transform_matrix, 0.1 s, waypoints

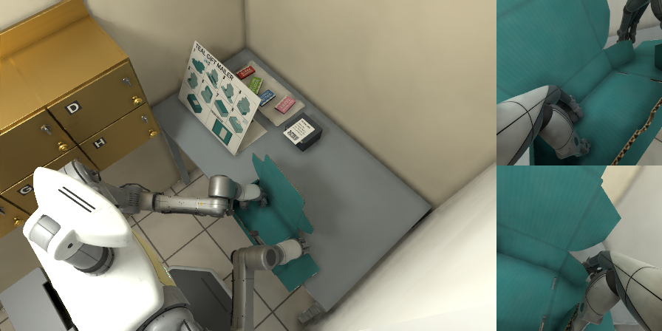R 488 -156 850, 8 8 -99, 93 -37 5, 104, tips 9 -8 133, 25 116 133, 6 111 135, -11 111 131. L 511 63 819, -2 -7 -100, -93 37 -1, 42, tips 14 -22 134, 24 -80 136, 6 -80 135, -11 -81 131. Base. Camera 184 -332 2146, 29 37 -89, 76 -64 -2
right matrix: 0.360 0.929 0.084 0.488 0.927 -0.366 0.078 -0.156 0.103 0.050 -0.993 0.850; gripper: 0.104; thumb: 0.009 -0.008 0.133; index: 0.025 0.116 0.133; middle: 0.006 0.111 0.135; ring: -0.011 0.111 0.131
left matrix: -0.371 -0.929 -0.016 0.511 -0.926 0.371 -0.073 0.063 0.074 -0.012 -0.997 0.819; gripper: 0.042; thumb: 0.014 -0.022 0.134; index: 0.024 -0.080 0.136; middle: 0.006 -0.080 0.135; ring: -0.011 -0.081 0.131
base: 0.000 0.000 0.000

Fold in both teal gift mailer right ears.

right matrix: 0.354 0.929 0.104 0.478 0.930 -0.362 0.069 -0.139 0.102 0.072 -0.992 0.848; thumb: 0.010 -0.006 0.134; index: 0.025 0.118 0.131; middle: 0.006 0.109 0.136; ring: -0.011 0.109 0.131
left matrix: -0.369 -0.929 -0.036 0.511 -0.926 0.370 -0.073 0.063 0.082 0.007 -0.997 0.805; gripper: 0.054; thumb: 0.014 -0.020 0.134; index: 0.024 -0.081 0.136; middle: 0.007 -0.101 0.140; ring: -0.012 -0.081 0.131
base: 0.001 0.000 0.000
